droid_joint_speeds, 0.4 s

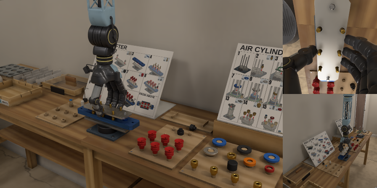R joints 0 72 0 106 -1 2 4, 608 -2 885, 0 0 -100, 100 -5 0, 55, tips 0 -40 176, 30 38 178, 0 38 178, -30 38 178. Torso joints 867. Base. Camera -279 -722 1381, 79 50 -36, 53 -85 -1

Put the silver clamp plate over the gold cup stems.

[0.00, 0.02, 0.00, -0.02, 0.00, 0.00, 0.00, 0.74, 0.000, 0.000, 0.000, 0.000, 0.000, 0.000, 0.000, 0.000, 0.000, 0.000, 0.000, 0.000, 0.000, 0.000, 0.000, 0.000]
